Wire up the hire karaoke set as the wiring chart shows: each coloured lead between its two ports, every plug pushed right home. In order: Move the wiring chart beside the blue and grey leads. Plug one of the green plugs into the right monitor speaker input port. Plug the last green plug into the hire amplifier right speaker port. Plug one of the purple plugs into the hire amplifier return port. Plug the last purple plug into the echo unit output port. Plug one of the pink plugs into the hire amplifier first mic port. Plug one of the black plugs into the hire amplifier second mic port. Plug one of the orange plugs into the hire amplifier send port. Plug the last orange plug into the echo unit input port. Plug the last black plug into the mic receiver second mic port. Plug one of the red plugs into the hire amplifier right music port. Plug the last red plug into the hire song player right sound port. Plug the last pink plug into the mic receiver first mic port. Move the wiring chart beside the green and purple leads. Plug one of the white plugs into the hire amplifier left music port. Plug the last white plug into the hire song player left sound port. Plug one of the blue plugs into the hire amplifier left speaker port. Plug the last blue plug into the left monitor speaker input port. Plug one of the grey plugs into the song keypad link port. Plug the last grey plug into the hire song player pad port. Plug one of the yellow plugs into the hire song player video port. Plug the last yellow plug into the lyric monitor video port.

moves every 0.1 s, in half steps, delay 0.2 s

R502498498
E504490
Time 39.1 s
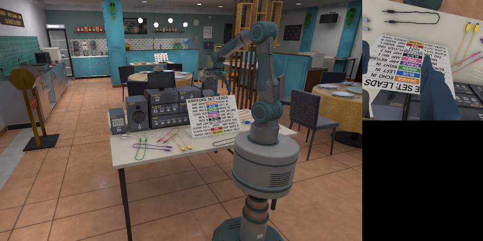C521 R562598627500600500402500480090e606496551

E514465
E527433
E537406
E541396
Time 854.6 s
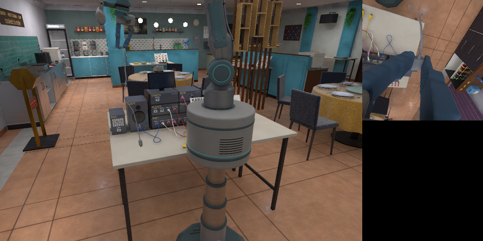C521 R423513537478597511406483469018e531440524

R504500499
R504504499e498508499
R503512497e498516499
R503520497e498526499
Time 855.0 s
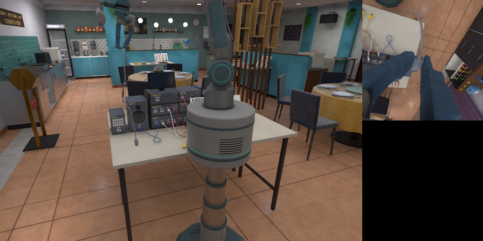C521 R423514537478597511406483469018e531440524

R502526499e498532499
R504534499e498538499
R504540499e498542499
R502546499e498544499
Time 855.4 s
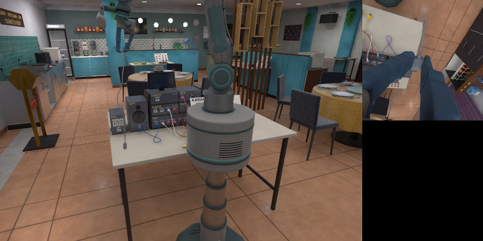C521 R423519537478597511406483469018e531445524

R502552499e496544501
R503546497e498542499
R505542497e498542499
R505538497e498542499
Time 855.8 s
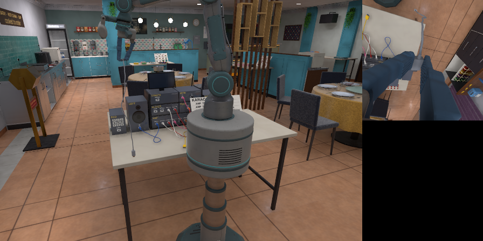C521 R423530537478597511406483469018e531454524

R504540499e498542499
R502538499e498542499
R502540499e498542499
R502538499e498542499
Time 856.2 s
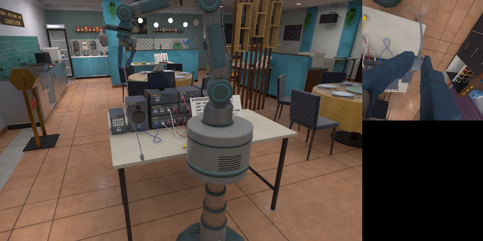C521 R423539537478597511406483469018e531462524

R502536499e498542499
R502538499e498542499
R502540499e498542499
R502538499e498542499
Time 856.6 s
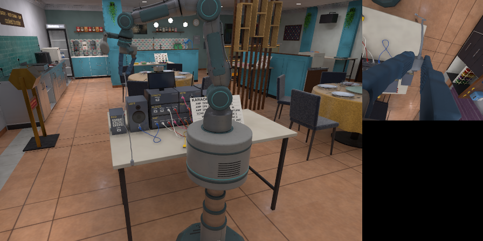C521 R423547537478597511406483469018e531471524

R505536497e498542499
R505538497e500542500
R502542499e498542499
R502540499e498542499
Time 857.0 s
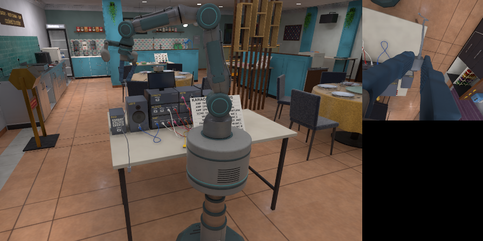C521 R423556537478597511406483469018e531480524

R502538499e498542499
R502536499e498542499
R502538499e498542499
R502540499e498542499
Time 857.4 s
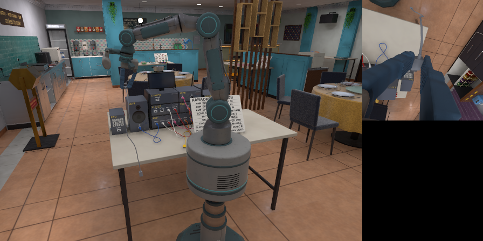C521 R423565537478597511406483469018e531489524

R504540499e498542499
R504540499e498542499
R502538499e498542499
R502538499e498542499
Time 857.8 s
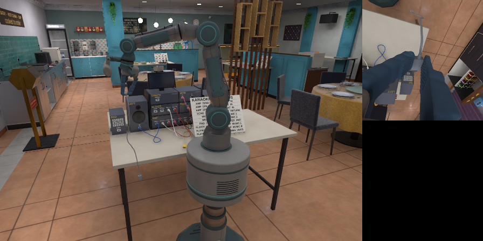C521 R423574537478597511406483469018e531498524

R503538497e498542499
R503538497e498542499
R502536499e498542499
R502538499e498542499
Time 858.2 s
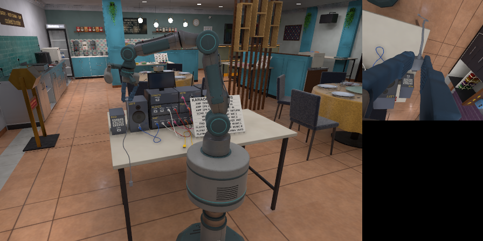C521 R423583537478597511406483469018e531506524

R502540499e498542499
R502540499e498542499
R502540499e498542499
R502538499e498542499
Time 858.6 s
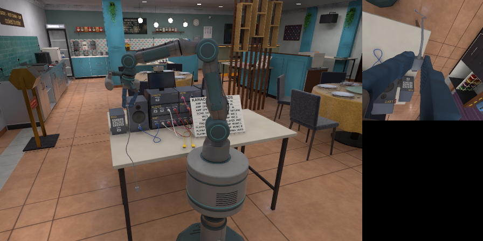C521 R423591537478597511406483469018e531515524

R502536499e500542500
R502530499e500542500
R504524499e500540500
R504516499
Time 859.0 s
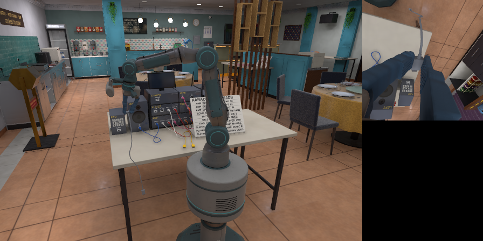C521 R423600537478597511406483469018e530524524

R502510499e498514499
hold
hold
hold
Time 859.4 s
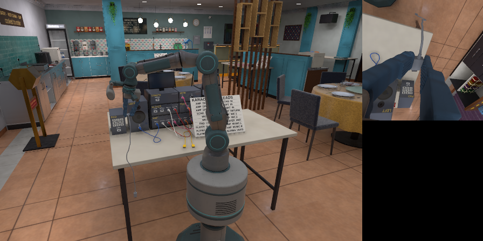C521 R423603537478597511406483469018e531530524

hold
hold
hold
hold
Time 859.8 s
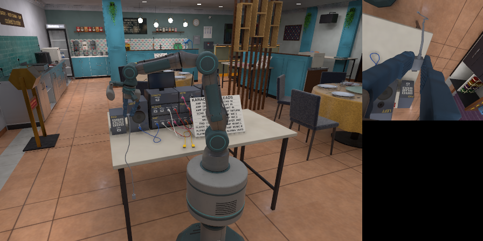C521 R423603537478597511406483469018e531530524

hold
hold
hold
R497506510
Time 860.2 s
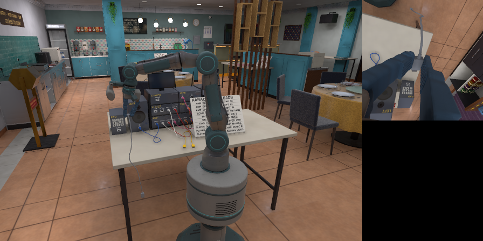C521 R423603537478597511406483469018e531530524

R492514523501500502500
R486524538503500503500
R484528545503500505500
R480532553503502505500
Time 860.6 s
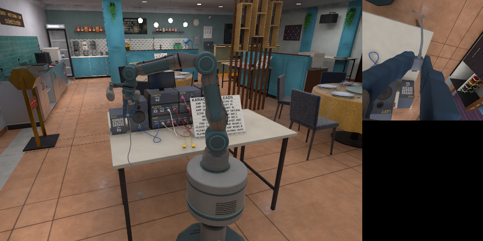C521 R421606540478597512407482469018e530530524

R480534555505502505500
R480534555
R480532555505500503500
R481532553505500505500
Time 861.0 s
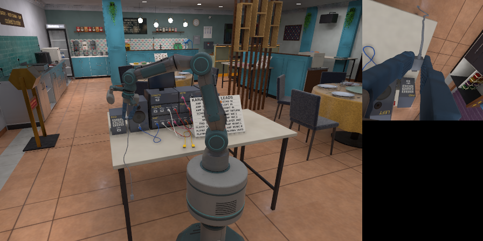C521 R417613551475596514407480469018e525531526

R484532550
R484532550503502505500
R481532551503502505500
R480536549503500503500
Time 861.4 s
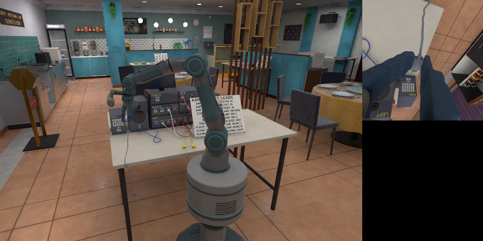C521 R412621563473595516407479469018e519533529

R479536547503500503500
R480536545
R480536545502500502500
R479536547501500504500
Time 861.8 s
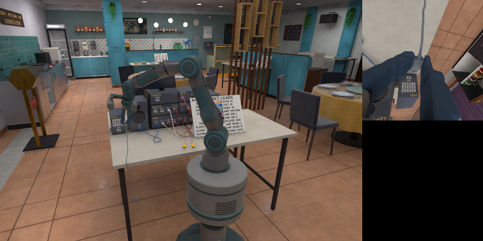C521 R407629573471594518408478469018e512536534

R477536546
R477536546502498502500
R476538546502498502500
R477538548
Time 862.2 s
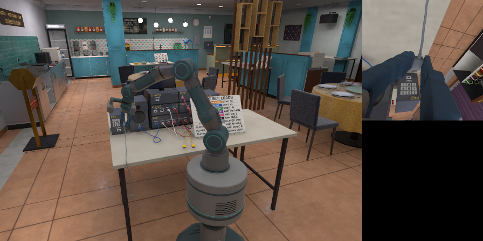C521 R402637583470594518408476469018e505539539

R477536548502500502500
R477534546502500502500
R478532542501500504500
R480534545
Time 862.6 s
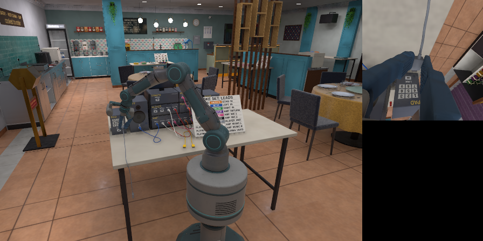C521 R397646594469593518409475468018e497545545

R482536545502500502500
R480534545502498502500
R480532545
R482530545502500502500
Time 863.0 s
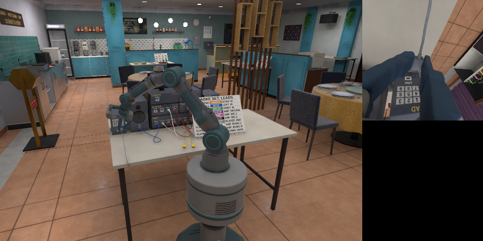C521 R392654603467593518409474468018e490551552

R482532545
R481534547
R479536549
R480532553
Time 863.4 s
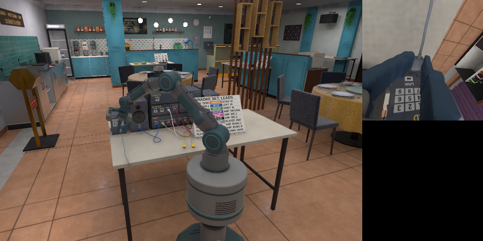C521 R387661613467593518409474467018e485559558

R482526553
R483520547
R485516542
R489508532
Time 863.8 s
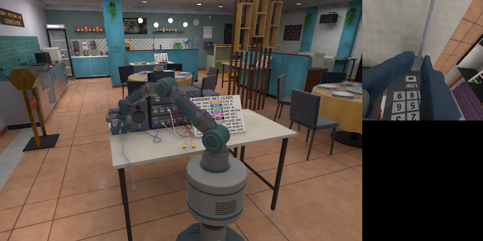C521 R383668624467593518409474467018e479568565

R493502523
R495498511
hold
hold
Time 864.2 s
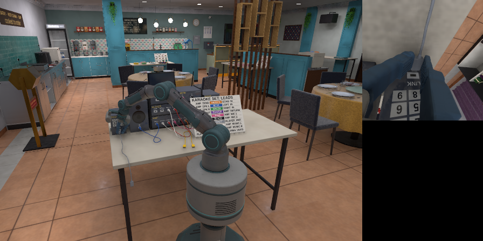C521 R380671631466592518409474467018e476575570

hold
hold
hold
hold
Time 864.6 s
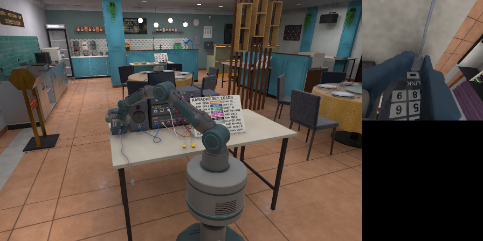C521 R380671631466592518409473467018e476576570

R500494498
hold
hold
hold
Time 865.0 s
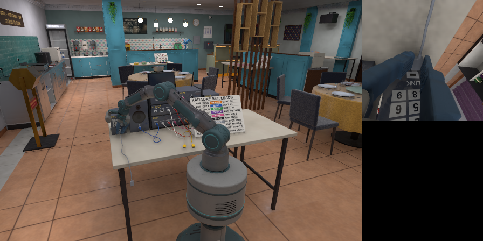C521 R380670631466592518409473467018e476576570

hold
hold
hold
hold
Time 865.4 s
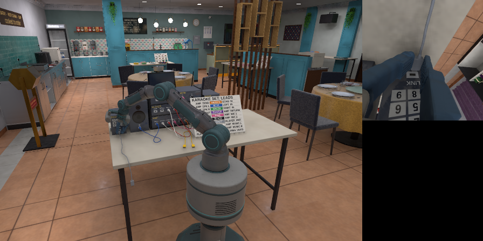C521 R380671631466592518409473467018e476576570

hold
hold
hold
R502496502
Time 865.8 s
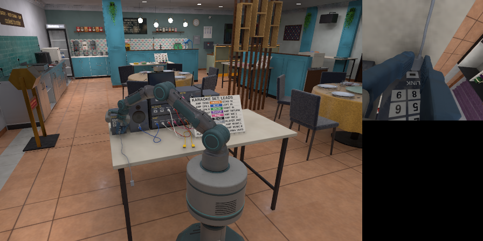C521 R380670631466592518409473467018e476576570

R501496506500500498500
R500496508499500496500
R500494508
R501494506
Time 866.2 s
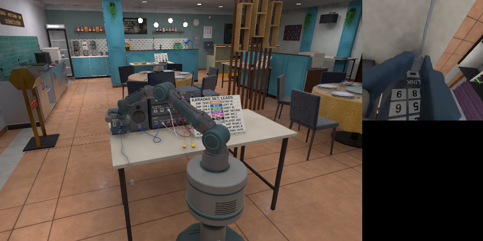C521 R380670632467593518409474467018e475577570

R501494504
R500496502
hold
hold
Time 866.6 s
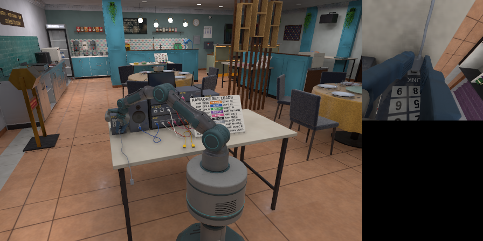C521 R379670633468593518409475467018e475579571

hold
hold
R504496501
hold
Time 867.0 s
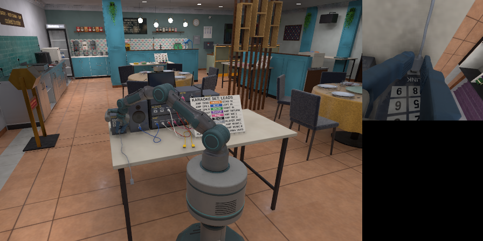C521 R379670633468593518409475467018e475579571

R501494502
R499494504
R501496506
R501496506
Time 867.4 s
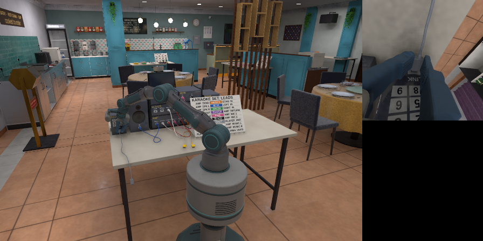C521 R379670634468593518409475467018e475579572

hold
R501496504
hold
hold
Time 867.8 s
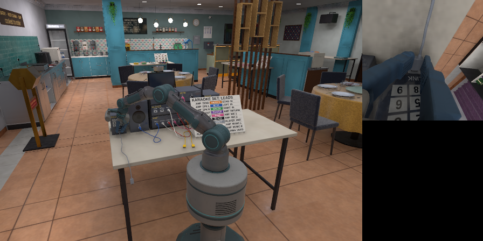C521 R379670634468593517409475468018e474580572

R501496506
R500496508
R502496511
R501496513
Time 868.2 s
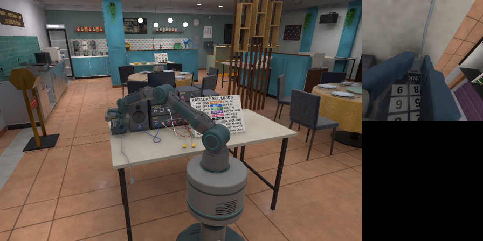C521 R379670635468593517409475468018e474580572

R501498515502500500500
R499498514
hold
hold
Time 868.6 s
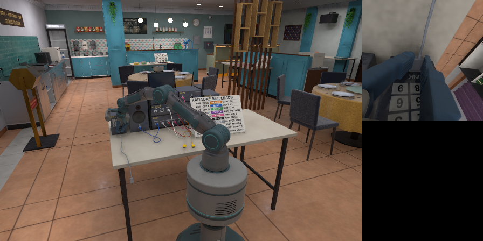C521 R378670636469593517409475467018e474582573

hold
hold
R501498513
hold
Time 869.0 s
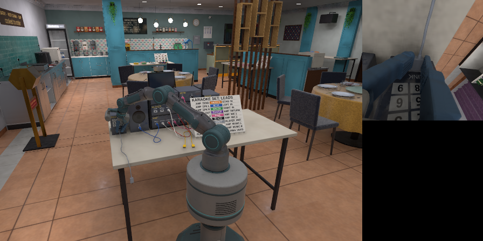C521 R378670636469594517409475467018e474582574

R499498514
hold
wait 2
R500498508
R501498504
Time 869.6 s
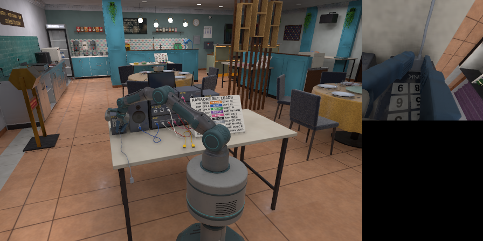C521 R378670636469594516409476467018e474583574

R504498501
R505496497
hold
R505496497
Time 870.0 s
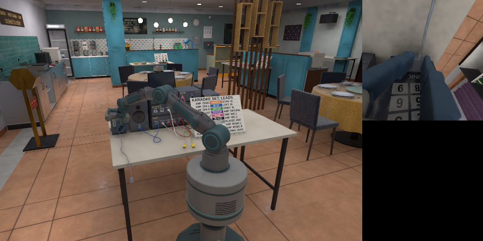C521 R378670636468593517409475467018e474582573

hold
hold
R505496497500500500514
R505496497500500500508
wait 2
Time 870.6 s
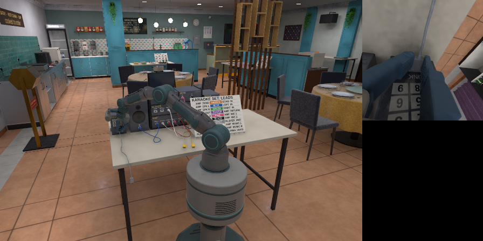C521 R379670636468593517409475467018e474581573

hold
hold
hold
R502498499
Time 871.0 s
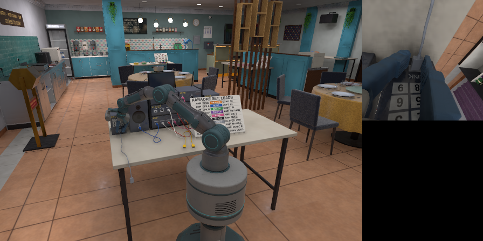C521 R379670636468593517409475467026e474580573

R503496497
R503490495
R508480492
R511470488
R511472488
